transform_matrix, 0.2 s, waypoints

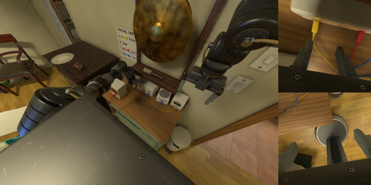R 457 9 466, 0 0 -100, 0 -100 0, 110. L 589 480 106, 25 0 -97, 0 -100 0, 45. Base. Camera 110 47 798, 49 38 -78, 61 -79 0
right matrix: 1.000 0.000 -0.001 0.457 0.000 -1.000 0.000 0.009 -0.001 0.000 -1.000 0.466; gripper: 0.110
left matrix: 0.968 0.000 0.253 0.589 -0.001 -1.000 0.004 0.480 0.253 -0.004 -0.968 0.106; gripper: 0.045
base: 0.000 0.000 0.000

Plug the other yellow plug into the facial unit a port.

right matrix: 1.000 0.000 0.000 0.457 0.000 -1.000 0.000 0.009 0.000 0.000 -1.000 0.467
left matrix: 0.970 0.001 0.243 0.573 0.001 -1.000 0.001 0.460 0.243 -0.001 -0.970 0.131
